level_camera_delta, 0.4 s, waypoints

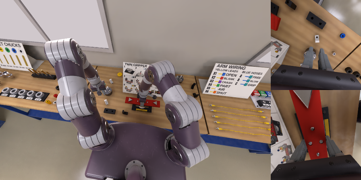R 61 771 375, 0 100 0, -14 0 -99, 58. L -262 671 401, 0 100 0, -98 0 -22, 19. Base. Head 8 57. Camera 853, 0 84 54, 100 0 0

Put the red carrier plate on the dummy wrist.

R499507500500500500490 L500500500 B500500500
